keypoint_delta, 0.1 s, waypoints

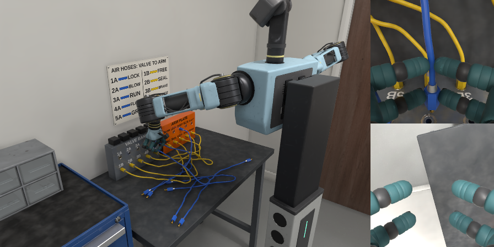R 460 516 1400, -1 100 0, -78 -1 -62, 34, tips 19 -25 110, 19 25 110, -19 25 110, -19 -25 109. L -167 629 1195, -5 100 4, -63 0 -78, 3, tips 19 9 110, 19 -10 109, -19 -14 108, -19 14 108. Base. Camera 1549, -1 37 93, 100 2 0

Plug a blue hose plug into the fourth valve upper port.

R500500500503500504496500498t500499500i500500500m500501499r500499500 L495500509498499508493499500t500496497i500505497m500503498r500497498 B500500500
